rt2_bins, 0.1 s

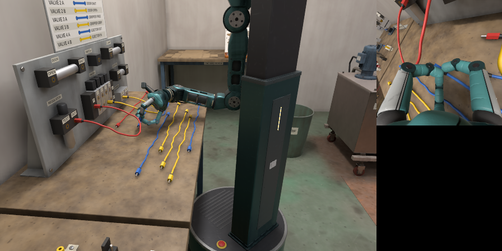R 217 407 867, -6 87 -49, 42 -42 -80, 4, tips 0 0 129, 12 7 138, -15 8 137. Base. Camera -690 864 1290, 71 -56 -42, -62 -78 -2

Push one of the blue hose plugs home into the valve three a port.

0 125 131 125 120 132 140 255 128 128 128 128 128 128 128 128 128 128 128 128
